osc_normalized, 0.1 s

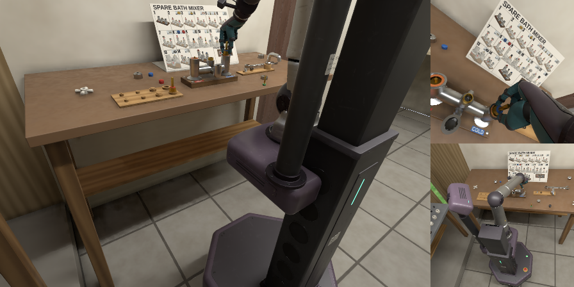R 523 -100 962, 1 0 -100, 100 -10 1, 2, tips 8 34 124, 24 58 126, 7 45 70, -10 41 62, -21 41 56. Base. Camera -298 524 1151, 69 -50 -53, -56 -83 5

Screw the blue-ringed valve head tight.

[0.000, 0.000, 0.000, 0.000, 0.000, 0.000, 1.00, 0.011, -0.001, -0.006, -0.008, -0.001, 0.000, 0.000, 0.000, 0.000, 0.000, 0.000, 0.000, 0.000, 0.000, 0.000, 0.000, 0.000, 0.000]
